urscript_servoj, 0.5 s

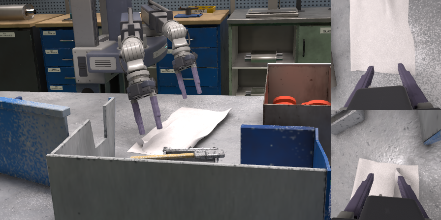R joints 72 147 149 10 -62 29, 333 -929 69, 29 -40 -87, -91 16 -38, 52. L joints -67 137 148 -7 -61 -36, 390 -555 69, 29 -40 -87, -91 17 -38, 51. Torso joints 568. Camera 699 -2167 550, -24 92 -31, 97 23 -5
servoj([1.2578, 0.147, 0.149, 0.1709, -1.0790, 0.5096]) # right
rq_move(90) # right
servoj([-1.1623, 0.137, 0.148, -0.1192, -1.0704, -0.6310]) # left
rq_move(91) # left
set_torso([0.568])

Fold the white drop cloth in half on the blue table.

servoj([1.1921, 0.154, 0.156, -0.0582, -1.1086, 0.6235]) # right
rq_move(176) # right
servoj([-1.0350, 0.162, 0.173, 0.1617, -1.1125, -0.8113]) # left
rq_move(81) # left
